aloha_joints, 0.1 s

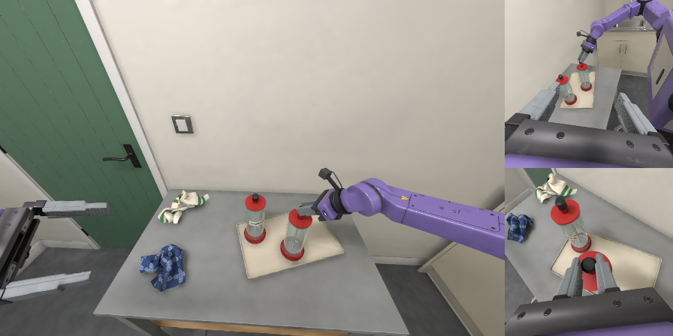R joints 127 62 51 118 94 40 -14, 530 -149 275, 42 53 -73, 78 -62 0, 25. L joints 147 126 84 141 115 96 -72, 273 263 479, 40 -84 -36, -91 -30 -30, 94. Torso joints 779. Base. Camera 137 5 730, 80 4 -60, 5 -100 0
[2.569, 2.203, 1.472, 2.466, 2.002, 1.679, -1.261, 1.00, 2.216, 1.078, 0.888, 2.068, 1.647, 0.701, -0.238, 0.27, 0.779, 0.000, 0.000, 0.000]

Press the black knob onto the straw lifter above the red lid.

[2.569, 2.204, 1.473, 2.466, 2.002, 1.679, -1.261, 1.00, 2.215, 1.080, 0.887, 2.068, 1.645, 0.699, -0.239, 0.00, 0.779, 0.000, 0.000, 0.000]
